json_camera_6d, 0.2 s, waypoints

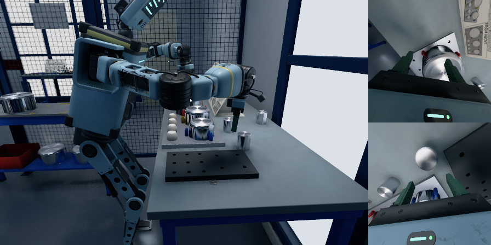R 215 8 840, -5 91 41, -29 38 -88, 80. L 18 -273 1365, 10 93 35, 79 13 -59, 80. Base. Camera 406, -1 -94 -34
{"right": {"position": [0.215, 0.008, 0.840], "rotation": [0.954, 0.168, -0.246, -0.293, 0.381, -0.877], "gripper": 0.080}, "left": {"position": [0.018, -0.273, 1.365], "rotation": [0.598, -0.334, 0.728, 0.795, 0.134, -0.592], "gripper": 0.080}, "base": [0.000, 0.000, 0.000]}

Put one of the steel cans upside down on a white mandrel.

{"right": {"position": [0.229, 0.010, 0.838], "rotation": [0.983, 0.095, -0.159, -0.183, 0.373, -0.909], "gripper": 0.080}, "left": {"position": [0.014, -0.298, 1.414], "rotation": [0.682, -0.362, 0.636, 0.722, 0.192, -0.665], "gripper": 0.080}, "base": [0.000, 0.000, 0.000]}
